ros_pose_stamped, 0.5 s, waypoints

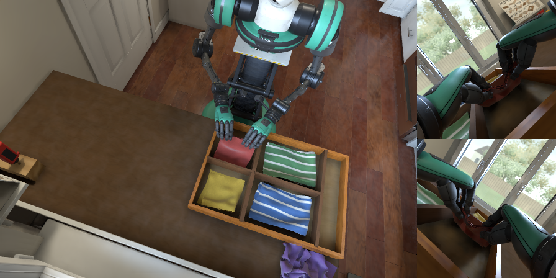R 536 -29 810, 60 30 -74, 69 27 67, 0, tips 16 36 125, 23 50 126, 5 49 126, -13 47 122, -27 49 110. L 537 48 810, 60 -30 -74, -69 27 -67, 0, tips 16 -37 126, 23 -51 126, 5 -51 127, -13 -49 122, -27 -49 109. Base. Camera 1083 -18 1764, -47 -8 -88, -30 95 7
right_pose: {position: {x: 0.5360, y: -0.0293, z: 0.8102}, orientation: {x: 0.517, y: 0.776, z: 0.314, w: 0.177}}
right_gripper: {position: 0.0000}
right_thumb: {thumb_x: 0.0160, thumb_y: 0.0357, thumb_z: 0.1252}
right_index: {index_x: 0.0225, index_y: 0.0504, index_z: 0.1257}
right_middle: {middle_x: 0.0051, middle_y: 0.0494, middle_z: 0.1262}
right_ring: {ring_x: -0.0128, ring_y: 0.0475, ring_z: 0.1223}
right_little: {little_x: -0.0271, little_y: 0.0485, little_z: 0.1096}
left_pose: {position: {x: 0.5366, y: 0.0481, z: 0.8101}, orientation: {x: -0.519, y: 0.775, z: -0.312, w: 0.181}}
left_gripper: {position: 0.0000}
left_thumb: {thumb_x: 0.0160, thumb_y: -0.0366, thumb_z: 0.1259}
left_index: {index_x: 0.0226, index_y: -0.0511, index_z: 0.1259}
left_middle: {middle_x: 0.0046, middle_y: -0.0511, middle_z: 0.1267}
left_ring: {ring_x: -0.0130, ring_y: -0.0488, ring_z: 0.1222}
left_little: {little_x: -0.0274, little_y: -0.0487, little_z: 0.1090}
base: {forward: 0.0000, left: 0.0000, turn_left: 0.000}

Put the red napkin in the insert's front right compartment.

right_pose: {position: {x: 0.5301, y: -0.0298, z: 0.7988}, orientation: {x: 0.531, y: 0.785, z: 0.287, w: 0.140}}
right_gripper: {position: 0.0006}
right_thumb: {thumb_x: 0.0191, thumb_y: 0.0677, thumb_z: 0.1105}
right_index: {index_x: 0.0186, index_y: 0.0316, index_z: 0.1167}
right_middle: {middle_x: 0.0048, middle_y: 0.0391, middle_z: 0.1209}
right_ring: {ring_x: -0.0126, ring_y: 0.0469, ring_z: 0.1220}
left_pose: {position: {x: 0.5289, y: 0.0482, z: 0.7994}, orientation: {x: -0.537, y: 0.783, z: -0.282, w: 0.140}}
left_thumb: {thumb_x: 0.0190, thumb_y: -0.0715, thumb_z: 0.1099}
left_index: {index_x: 0.0190, index_y: -0.0325, index_z: 0.1179}
left_middle: {middle_x: 0.0050, middle_y: -0.0412, middle_z: 0.1215}
left_ring: {ring_x: -0.0125, ring_y: -0.0475, ring_z: 0.1220}
left_little: {little_x: -0.0275, little_y: -0.0493, little_z: 0.1090}
base: {forward: 0.0000, left: 0.0001, turn_left: 0.000}
